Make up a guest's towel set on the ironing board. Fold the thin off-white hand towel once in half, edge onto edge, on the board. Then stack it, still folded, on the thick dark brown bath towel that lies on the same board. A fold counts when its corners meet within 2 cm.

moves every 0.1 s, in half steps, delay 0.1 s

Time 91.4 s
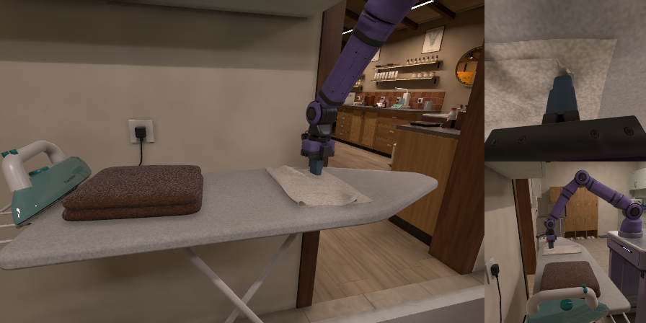C516 R565565444500600500594500534000e589435380

R521498515500510500500
R521500513500510500500
R521500513500510500500
R518498513500510500500
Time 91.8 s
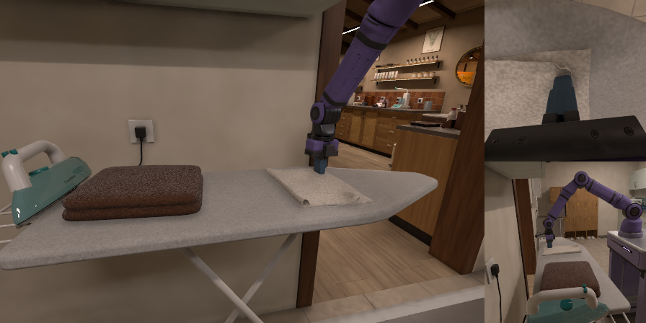C516 R569565447500600500596500527000e591437381

R510498507
hold
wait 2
R501482496501502498500
R502464491
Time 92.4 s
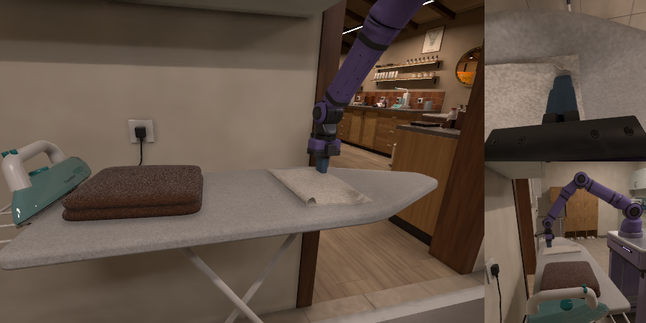C516 R570565448500600500597500525000e591436381

R497454473502502501500
R494456454
R489466430500502500500
R485474409
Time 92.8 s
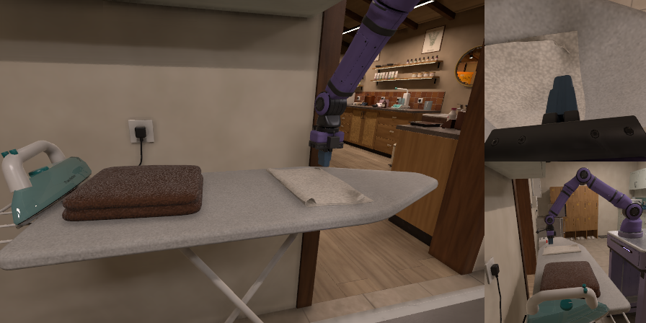C516 R569556441500600501597500523000e590426374

R483480398
R486484398
R483488398
R482494400
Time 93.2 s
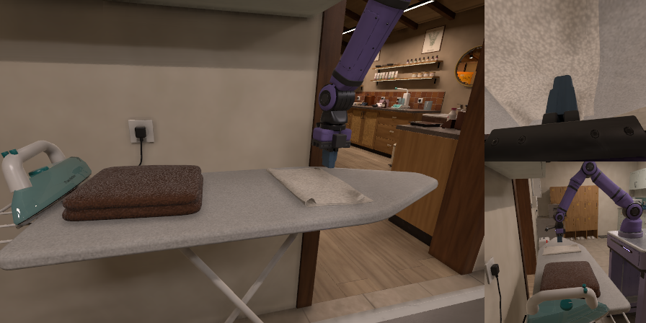C516 R566552419500600501597500523000e586414363

R485508412
R490522426
R493534442
R496542455
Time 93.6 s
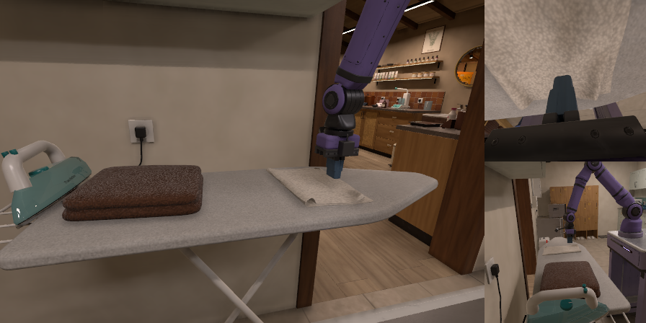C516 R563555401500600501597500523000e581412360

R495536469
R498524486
R499518494
R497514498
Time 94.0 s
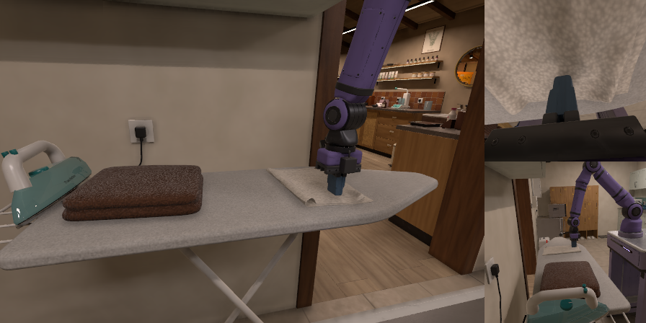C516 R562563396500600500597500523000e578416363

R486508499
R474502498
R465500497
R464498496
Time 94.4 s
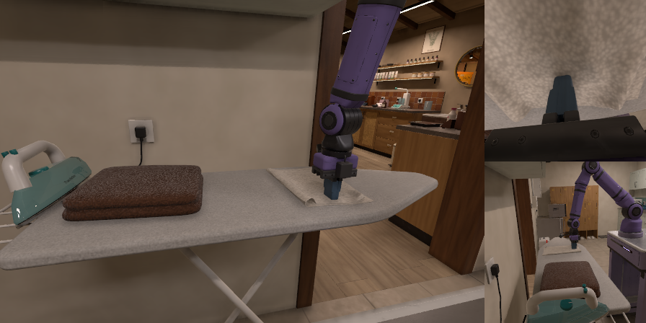C516 R558565396500600500597500523000e573417363

R464496496
R464496496
R465496494e484502498
R466496495
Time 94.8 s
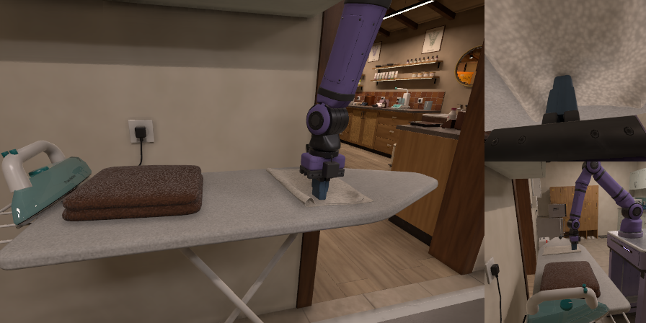C516 R549565395500600500597500523000e569417362

R465498497
R461500496
R461500496
R461498496
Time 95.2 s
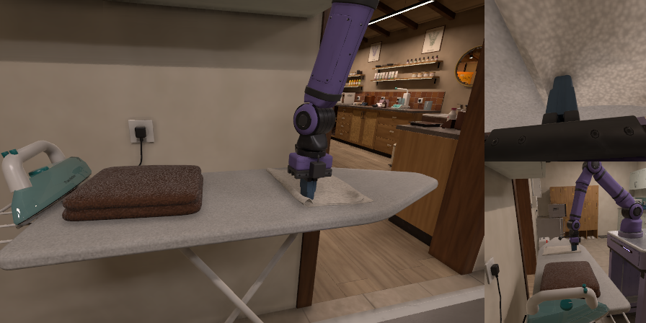C516 R542565394500600500597500523000e563418362

R466490495500498500500
R478480493500496500500
R495464494500492500500
R508452496500486500500
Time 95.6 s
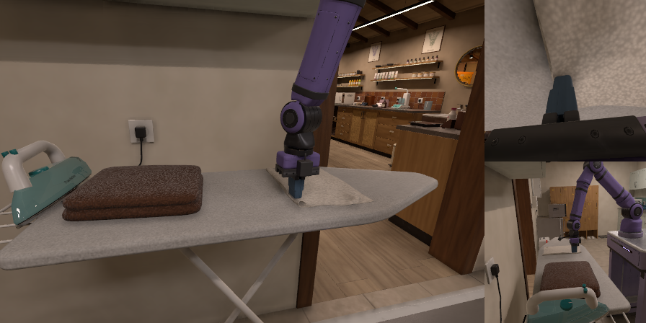C516 R536562394500600500597500525000e562416358

R526458495500480500500
R539472491500476500500
R551486488500470500500
R558492485500466500500
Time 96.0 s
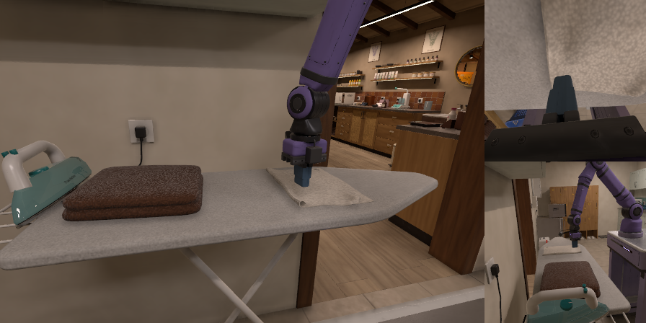C516 R544554392500600500590500544000e571410355

R562496483500466500500
R562494483500466500500
R562494486500468500500
R554494490500472500500
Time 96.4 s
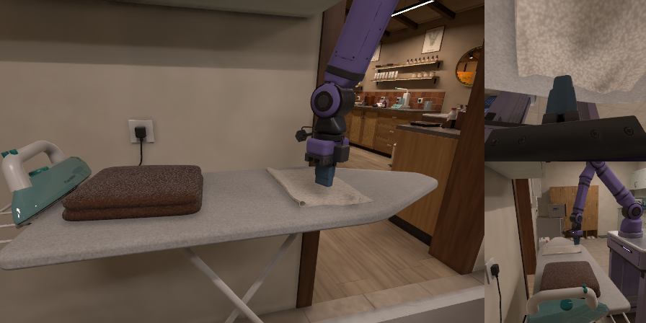C516 R556553389500600500578500563000e582408355

R540496492500478500500
R526496492500486500500
R514496495
hold
